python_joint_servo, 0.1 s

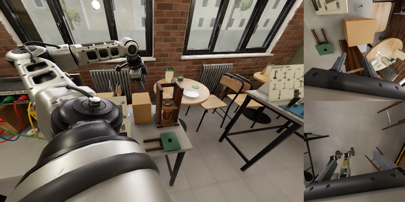R joints -14 120 19 127 115 -76 42, 325 -301 325, 0 0 -100, 0 -100 0, 110. L joints 67 116 -61 112 94 -75 -38, 300 553 333, 32 14 -94, 56 77 31, 50. Torso joints 479. Base. Head 60 35. Camera 84 76 588, 41 71 -58, 87 -50 0
right.servo_j([-0.243, 2.087, 0.340, 2.216, 2.013, -1.323, 0.740])
right.gripper.move(0.110)
left.servo_j([1.176, 2.029, -1.071, 1.954, 1.645, -1.305, -0.672])
left.gripper.move(0.050)
torso.move(0.479)
base.move(0.000, 0.000, 0.000)
head.move(1.050, 0.618)

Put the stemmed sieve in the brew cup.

right.servo_j([-0.247, 2.087, 0.339, 2.216, 2.010, -1.319, 0.741])
left.servo_j([1.187, 2.026, -1.136, 1.758, 1.696, -1.349, -0.700])
torso.move(0.480)
head.move(1.049, 0.618)
